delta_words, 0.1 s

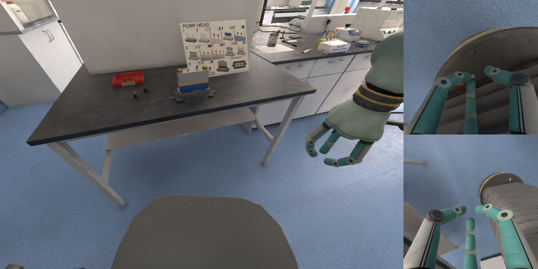R 306 295 226, 0 100 0, -68 0 -73, 21, tips 0 -18 147, 16 10 146, -16 9 147. L -221 913 -120, 3 100 0, 2 0 100, 22, tips 0 38 146, 8 -4 146, -9 -5 146. Base. Head 3 45. Camera 1225, 0 71 71, 100 0 0

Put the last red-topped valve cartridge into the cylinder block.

R right 0 open 1i500500500m500500500 L left 26 up 18 away 5 tipaway 0 close 15t500500500i496501498m503501499 B500500500
